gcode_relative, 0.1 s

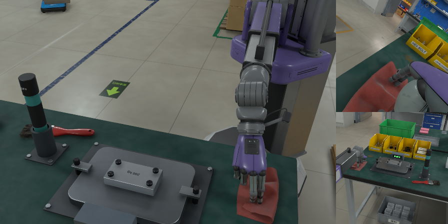R 560 577 815, -8 7 -99, 62 78 0, 61, tips 17 11 122, 24 87 123, 7 86 123, -8 29 71, -17 30 63. Camera 1022 979 1425, -39 -73 -56, -89 46 1

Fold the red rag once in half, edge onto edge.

G91 G1 X3.9 Y-3.8 Z0.0 A0.0 B0.0 C0.0 S58.9
M100 (ring) 0.0 0.3 1.4
M100 (little) -0.2 0.1 1.2
